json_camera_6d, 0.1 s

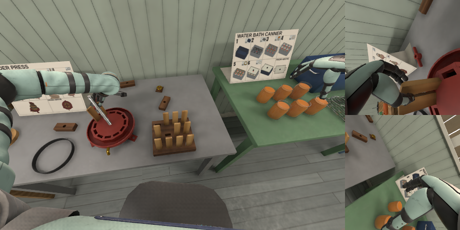R 418 -92 386, 20 53 83, -31 -77 56, 81, tips 13 -10 103, 18 89 104, 3 90 105. L -383 -56 636, -45 76 47, 62 64 -45, 27, tips 12 -19 104, 21 -59 105, 6 -59 105. Base. Camera 645, -1 -59 -81
{"right": {"position": [0.418, -0.092, 0.386], "rotation": [-0.930, 0.369, -0.004, -0.307, -0.767, 0.564], "gripper": 0.081, "thumb": [0.013, -0.010, 0.103], "index": [0.018, 0.089, 0.104], "middle": [0.003, 0.090, 0.105]}, "left": {"position": [-0.383, -0.056, 0.636], "rotation": [0.646, -0.092, 0.757, 0.619, 0.644, -0.450], "gripper": 0.027, "thumb": [0.012, -0.019, 0.104], "index": [0.021, -0.059, 0.105], "middle": [0.006, -0.059, 0.105]}, "base": [0.000, 0.000, 0.000]}

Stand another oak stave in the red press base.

{"right": {"position": [0.418, -0.092, 0.386], "rotation": [-0.929, 0.369, -0.003, -0.307, -0.767, 0.564], "gripper": 0.081, "thumb": [0.013, -0.010, 0.103], "index": [0.018, 0.089, 0.104], "middle": [0.003, 0.089, 0.105]}, "left": {"position": [-0.382, -0.060, 0.631], "rotation": [0.646, -0.092, 0.757, 0.619, 0.644, -0.450], "gripper": 0.027, "thumb": [0.012, -0.019, 0.104], "index": [0.021, -0.060, 0.105], "middle": [0.005, -0.059, 0.105]}, "base": [0.000, 0.000, 0.000]}
